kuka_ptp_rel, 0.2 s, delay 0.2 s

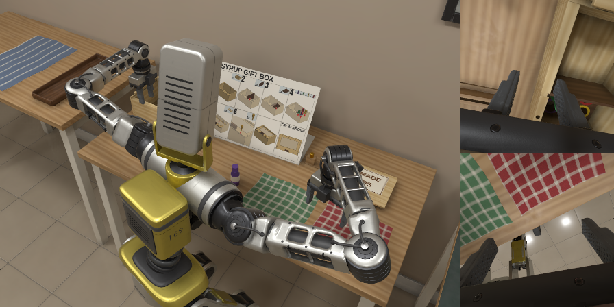R joints 138 71 -121 128 -70 93 -126, 320 -278 191, 0 0 -100, 0 -100 0, 110. L joints 55 104 -51 91 98 -94 96, 291 585 158, 0 0 -100, 96 28 0, 46. Torso joints 347. Base. Camera -434 -689 1150, 50 54 -67, 73 -68 0

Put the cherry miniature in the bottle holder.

L: PTP_REL {A1 1.07, A2 4.62, A3 -4.94, A4 -2.38, A5 2.31, A6 2.42, A7 -7.31}
L: GRIP(50.1)
